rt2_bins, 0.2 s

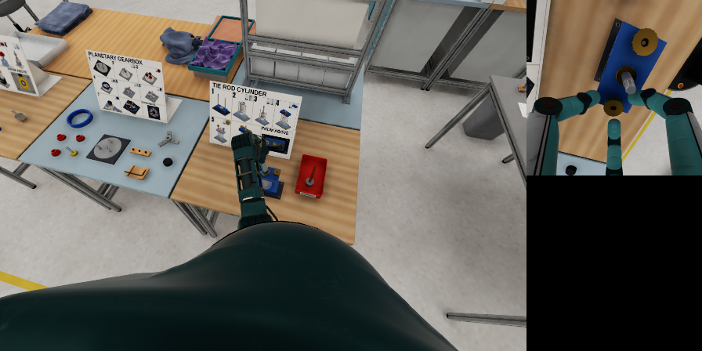R 549 141 961, 0 -1 -100, -98 17 0, 41, tips 0 -29 152, 25 14 152, -25 14 152. Base. Camera 94 14 1720, 48 11 -87, 21 -98 0

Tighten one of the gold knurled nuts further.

0 128 128 126 129 127 162 183 128 128 128 128 128 128 128 128 128 128 128 128
